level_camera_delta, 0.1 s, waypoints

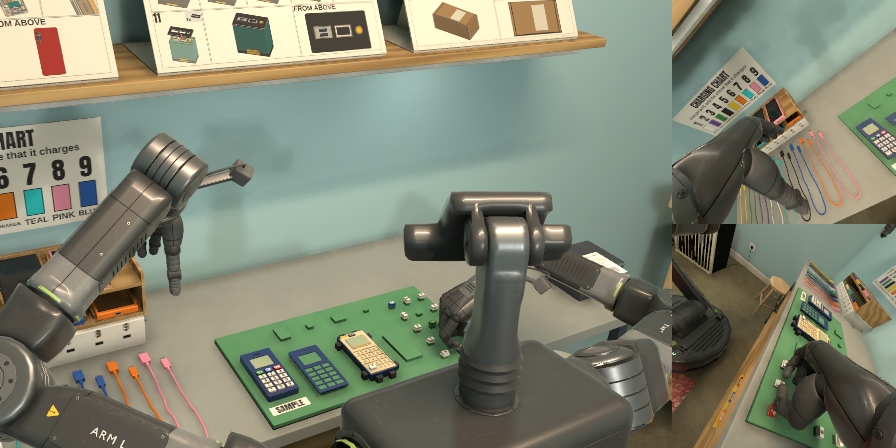R 289 840 1144, 0 100 -1, -90 -1 -43, 1, tips 18 35 107, 18 59 108, 7 43 74, -10 40 66, -21 39 60. L -214 561 916, 0 100 0, 49 0 -87, 96, tips 15 12 123, 21 -106 124, 4 -106 125, -13 -107 122, -28 -104 102. Base. Camera 864, 3 46 89, 100 -6 0

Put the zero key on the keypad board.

R501508498500501500499t500500499i500500500m500500500r500501499l499500499 L500500499500500500500 B500500500
